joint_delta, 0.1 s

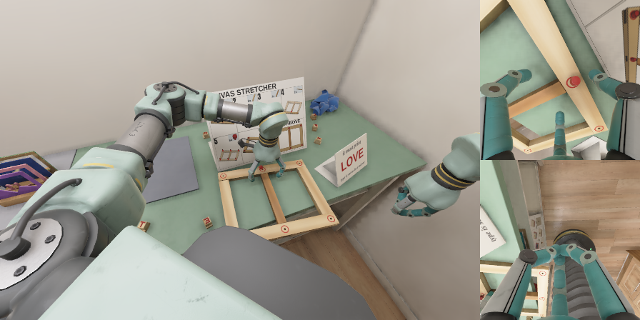R joints 94 48 -99 101 -119 99 7, 504 -268 952, 0 1 -100, -96 -26 -1, 0, tips 0 -6 146, 4 3 147, -5 3 147. L joints 86 32 -98 97 -124 96 76, 508 145 892, 0 0 -100, 78 62 0, 99, tips 0 58 147, 50 -29 147, -50 -29 147. Torso joints 388. Base. Head 27 48. Camera 97 35 1420, 59 30 -75, 45 -89 0

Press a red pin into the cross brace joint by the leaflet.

R500500500500500500500548t500529478i465479464m537480462 L507501501498505506493501t500500500i500500500m500500500 B500500500
